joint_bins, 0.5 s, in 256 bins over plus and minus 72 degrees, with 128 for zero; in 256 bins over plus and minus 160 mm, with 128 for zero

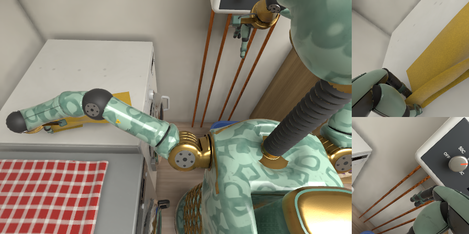R joints 148 3 75 69 114 86 -118, 395 18 1092, 0 0 -100, 100 0 0, 81, tips 13 -10 103, 18 89 104, 3 90 105. L joints 144 54 -84 57 -107 57 91, 207 648 871, -5 9 -99, -87 -50 0, 0, tips 12 -30 104, 14 -43 105, 5 -38 53. Torso joints 573. Camera -115 217 1439, 56 -1 -83, 1 -100 2

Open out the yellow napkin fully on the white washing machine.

128 128 128 128 128 128 128 255 128 128 128 128 128 128 128 128 128 128 128 128 128 128 128 128 188 128 159 127 127 94 127 128 129 134 128
